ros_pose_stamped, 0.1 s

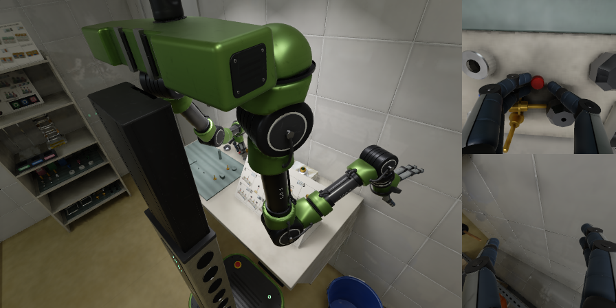R 539 -435 294, 78 -37 -50, 51 -9 86, 126, tips 0 -75 146, 12 74 147, -12 74 147. L 553 446 18, 0 -5 -100, 9 99 -5, 25, tips 0 22 145, 12 -20 147, -12 -20 147. Base. Camera -224 -471 939, 48 63 -61, 73 -67 -12
right_pose: {position: {x: 0.5390, y: -0.4355, z: 0.2942}, orientation: {x: 0.699, y: 0.513, z: 0.237, w: 0.439}}
right_gripper: {position: 0.1261}
right_thumb: {thumb_x: 0.0000, thumb_y: -0.0749, thumb_z: 0.1456}
right_index: {index_x: 0.0115, index_y: 0.0737, index_z: 0.1467}
right_middle: {middle_x: -0.0115, middle_y: 0.0737, middle_z: 0.1467}
left_pose: {position: {x: 0.5529, y: 0.4464, z: 0.0177}, orientation: {x: -0.043, y: -0.999, z: 0.026, w: 0.001}}
left_gripper: {position: 0.0253}
left_thumb: {thumb_x: 0.0000, thumb_y: 0.0222, thumb_z: 0.1451}
left_index: {index_x: 0.0115, index_y: -0.0202, index_z: 0.1467}
left_middle: {middle_x: -0.0115, middle_y: -0.0202, middle_z: 0.1467}
base: {forward: 0.0000, left: 0.0000, turn_left: 0.000}

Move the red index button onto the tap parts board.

right_pose: {position: {x: 0.5391, y: -0.4354, z: 0.2944}, orientation: {x: 0.699, y: 0.514, z: 0.237, w: 0.438}}
right_thumb: {thumb_x: 0.0000, thumb_y: -0.0748, thumb_z: 0.1456}
right_index: {index_x: 0.0115, index_y: 0.0736, index_z: 0.1468}
right_middle: {middle_x: -0.0115, middle_y: 0.0736, middle_z: 0.1468}
left_pose: {position: {x: 0.5524, y: 0.4457, z: 0.0163}, orientation: {x: -0.043, y: -0.999, z: 0.028, w: 0.001}}
left_gripper: {position: 0.0175}
left_thumb: {thumb_x: 0.0000, thumb_y: 0.0182, thumb_z: 0.1451}
left_index: {index_x: 0.0115, index_y: -0.0152, index_z: 0.1467}
left_middle: {middle_x: -0.0115, middle_y: -0.0152, middle_z: 0.1467}
base: {forward: 0.0001, left: 0.0000, turn_left: 0.000}
